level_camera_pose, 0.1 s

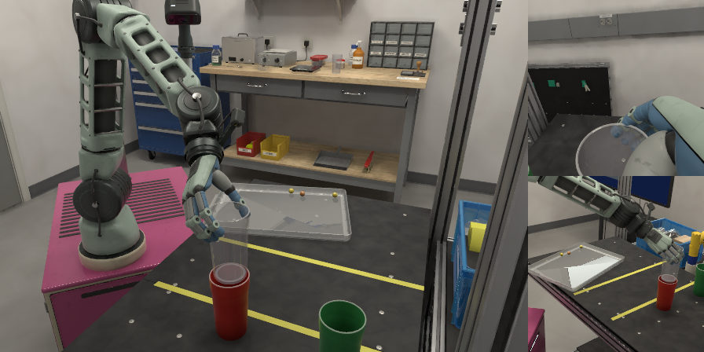R -51 308 541, 60 71 -38, -54 -1 -84, 57, tips 13 5 104, 18 74 105, 3 75 105, -10 74 102, -23 71 92. Camera 528, 0 39 92, 100 0 0
R487577385560571462446499416057t500500500i500500500m500500500r500500500l500500500

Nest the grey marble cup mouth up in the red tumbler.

R487582385560571462446499416042t500527496i499486499m500492499r501496500l500501500
